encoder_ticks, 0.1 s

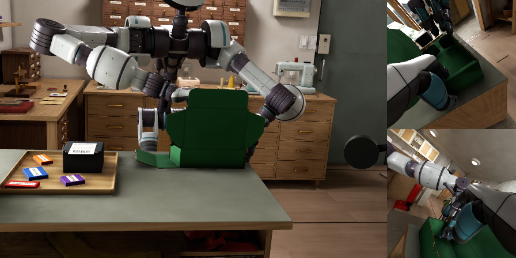R joints 124 53 -116 122 -20 -12 106, 667 6 1002, 33 50 -80, 42 68 60, 36, tips 21 30 153, 30 86 155, 6 86 154. L joints 82 30 -47 81 89 -88 -61, 764 90 888, 0 -1 -100, 18 98 -1, 21, tips 21 -37 153, 30 -79 155, 5 -78 154. Torso joints 438. Base. Camera 2173 -510 1361, -93 27 -24, 27 96 6
3460,2648,731,3440,1817,1909,3251,36,21,30,153,30,86,155,6,86,154,2982,2387,1508,2973,3060,1049,1354,21,21,-37,153,30,-79,155,5,-78,154,438,0,0,2048

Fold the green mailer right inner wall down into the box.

3602,2677,604,3434,1875,2026,3233,40,21,28,153,30,87,155,6,87,154,2975,2386,1505,2966,3058,1053,1346,20,21,-38,153,30,-79,155,5,-78,154,440,0,0,2048
